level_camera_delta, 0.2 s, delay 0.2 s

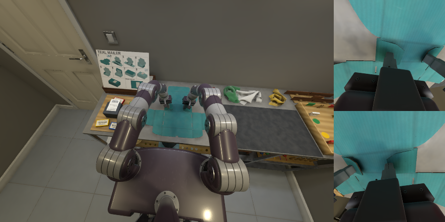R 151 829 553, -24 97 2, 97 24 -7, 0. L 12 829 563, 23 97 -2, 97 -23 -8, 0. Base. Head 6 58. Camera 855, 0 85 53, 100 0 0

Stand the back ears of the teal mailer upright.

R553446493498500489505 L444448503500500511500 B500500500
